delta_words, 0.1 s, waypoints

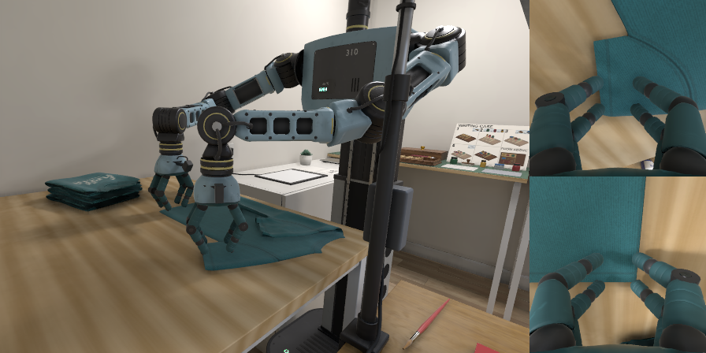R -244 243 767, 0 100 0, -68 0 -73, 31, tips 18 -23 131, 19 24 131, -19 24 131, -19 -24 131. L -84 242 521, 0 100 0, 97 0 25, 31, tips 18 24 131, 19 -24 131, -19 -24 131, -19 24 131. Base. Camera 1114, 1 21 98, 100 -4 0

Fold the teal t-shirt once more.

R left 1 down 11 away 2 tipaway 0 open 1t500500500i500501500m500501500r500500500 L right 1 down 10 tipaway 0 open 1t500500500i500500500m500500500r500500500 B501500500
